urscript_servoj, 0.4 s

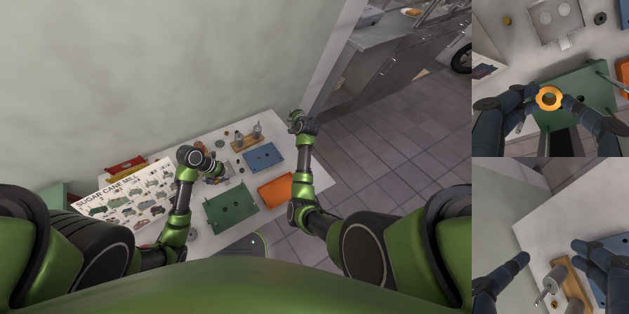R joints 10 15 93 15 -39 158, 717 -308 242, 50 -7 -87, -87 -9 -49, 52, tips 0 -35 145, 12 34 146, -12 34 146. L joints -13 -7 130 40 -108 120, 378 92 237, 1 2 -100, -1 -100 -2, 25, tips 0 21 145, 12 -21 147, -12 -20 146. Torso joints 685. Base. Head 0 60. Camera 101 4 934, 50 0 -87, 0 -100 0
servoj([0.1710, 0.2543, 1.6233, 0.2608, -0.6810, 2.7663]) # right
rq_move(150) # right
set_thumb([0.000, -0.035, 0.145]) # right
set_index([0.012, 0.034, 0.146]) # right
set_middle([-0.012, 0.034, 0.146]) # right
servoj([-0.2201, -0.1225, 2.2617, 0.6917, -1.8774, 2.0876]) # left
rq_move(205) # left
set_thumb([0.000, 0.021, 0.145]) # left
set_index([0.012, -0.021, 0.147]) # left
set_middle([-0.012, -0.020, 0.146]) # left
set_torso([0.685])
set_base([0.000, 0.000, 0.0000])
set_head([-0.0007, 1.0457])

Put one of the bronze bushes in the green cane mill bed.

servoj([0.1714, 0.2556, 1.6205, 0.2615, -0.6805, 2.7655]) # right
rq_move(149) # right
set_index([0.012, 0.035, 0.146]) # right
set_middle([-0.012, 0.035, 0.146]) # right
servoj([-0.2209, -0.1211, 2.2603, 0.6911, -1.8776, 2.0883]) # left
rq_move(234) # left
set_thumb([0.000, 0.011, 0.141]) # left
set_index([0.012, -0.010, 0.143]) # left
set_middle([-0.012, -0.010, 0.143]) # left
set_base([0.002, -0.065, 0.1508])
